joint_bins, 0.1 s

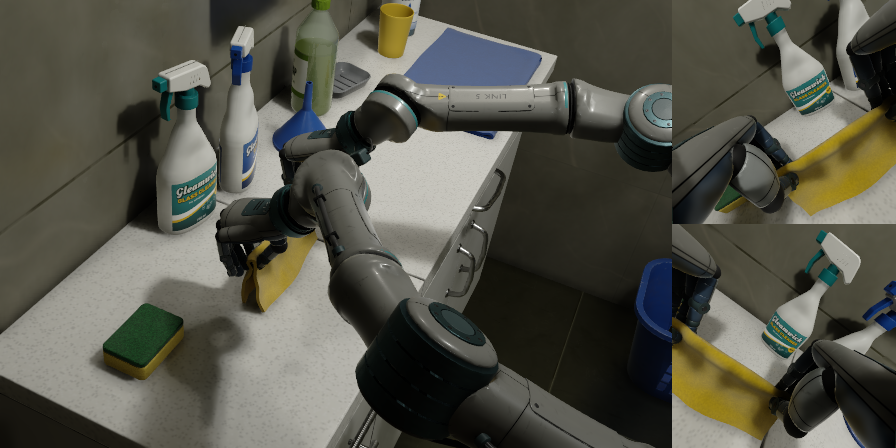R joints 108 17 60 56 96 46 -167, 746 -44 951, 5 12 -99, 96 26 8, 0, tips 17 31 120, 21 46 118, 4 44 121, -12 47 119, -28 50 106. L joints 115 25 58 79 59 64 -118, 705 99 951, 10 -8 -99, -96 -28 -8, 0, tips 16 -31 120, 21 -47 118, 5 -45 122, -12 -48 120, -27 -50 106. Torso joints 747. Camera 142 731 1689, 44 -65 -62, -77 -62 10

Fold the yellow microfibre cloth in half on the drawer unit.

128 127 129 126 128 129 127 0 128 128 128 128 128 128 128 128 128 128 128 128 128 128 128 129 128 128 127 128 128 127 0 128 128 128 128 128 128 128 128 128 128 128 128 128 128 128 128
